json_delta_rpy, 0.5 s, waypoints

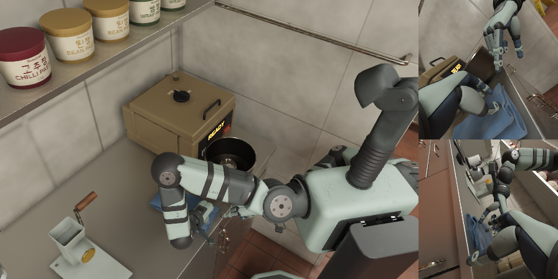R 214 265 57, 28 48 -83, -6 87 49, 52, tips 12 -4 105, 13 84 106, 5 36 63, -8 34 55. L 236 350 51, 27 -21 -94, -75 57 -34, 11, tips 12 -23 105, 12 -56 105, 6 -36 63, -8 -34 56. Camera -389 519 1086, 69 -17 -71, -19 -98 5

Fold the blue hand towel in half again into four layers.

{"right": {"position": {"x": -0.5, "y": 0.3, "z": 0.0}, "rotation": {"roll": 0.0, "pitch": -0.1, "yaw": 0.0}, "grip": 0.74, "thumb": {"thumb_x": 0.0, "thumb_y": -5.9, "thumb_z": -1.0}, "index": {"index_x": 0.0, "index_y": 5.2, "index_z": -1.7}, "middle": {"middle_x": 0.0, "middle_y": 0.0, "middle_z": 0.1}, "ring": {"ring_x": 0.0, "ring_y": -0.4, "ring_z": -0.4}}, "left": {"position": {"x": -7.3, "y": 5.8, "z": -7.4}, "rotation": {"roll": 0.1, "pitch": 0.1, "yaw": 0.0}, "thumb": {"thumb_x": -0.2, "thumb_y": -0.1, "thumb_z": 0.0}, "index": {"index_x": -0.1, "index_y": -0.6, "index_z": -0.1}, "middle": {"middle_x": -0.1, "middle_y": -0.2, "middle_z": -0.4}, "ring": {"ring_x": 0.0, "ring_y": -0.1, "ring_z": 0.0}}}
